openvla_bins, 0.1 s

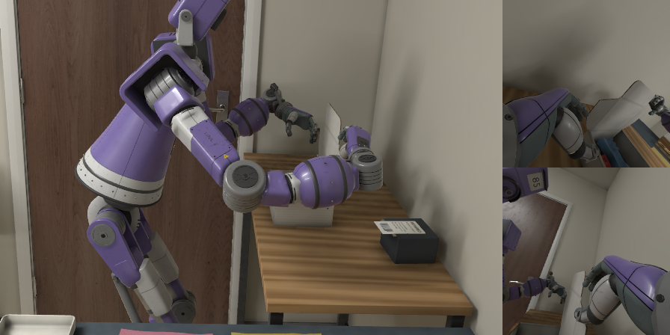R 235 -53 1671, -26 19 95, 30 -92 27, 42, tips 15 18 124, 21 75 125, 4 75 125, -12 76 121. L 162 -110 2067, -10 66 -74, -100 -8 6, 57, tips 14 -11 124, 21 -82 125, 4 -82 125, -13 -83 121. Base. Camera 748, 6 -94 -33

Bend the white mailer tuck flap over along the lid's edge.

128 128 128 128 128 128 111 128 128 128 128 128 128 128 128 128 128 128 128 134 126 127 115 128 129 150 128 128 128 128 128 128 128 128 128 128 128 128 128 128 128
